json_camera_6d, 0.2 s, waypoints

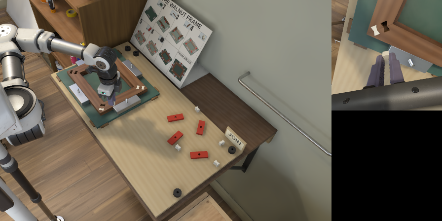R -216 -39 1199, -4 62 78, 25 -75 61, 11. Base. Camera 1028, 5 -62 -78
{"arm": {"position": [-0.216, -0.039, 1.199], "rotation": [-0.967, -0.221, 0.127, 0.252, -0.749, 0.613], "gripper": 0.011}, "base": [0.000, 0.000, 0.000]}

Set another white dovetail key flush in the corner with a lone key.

{"arm": {"position": [-0.255, -0.045, 1.218], "rotation": [-0.989, -0.137, 0.055, 0.141, -0.769, 0.624], "gripper": 0.000}, "base": [0.000, 0.000, 0.000]}
